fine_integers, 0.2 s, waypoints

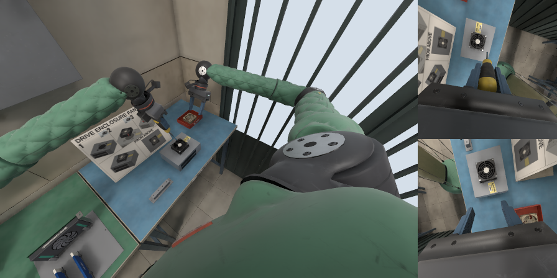R 661 -380 268, -11 41 -91, 96 28 1, 60. L 570 -162 360, 2 -28 -96, -95 -30 6, 29. Base. Head -38 50. Camera 125 -54 769, 50 -39 -77, -62 -79 0
66106,-37959,26753,-16626,-22245,-3793,5984,57040,-16187,36037,23599,-17132,2684,2901,0,0,0,-6641,8716

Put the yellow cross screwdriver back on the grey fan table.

65497,-37217,30481,-16610,-22221,-3736,5984,56480,-14803,37068,24786,-14169,3013,0,-2,-3,-2,-6637,8716
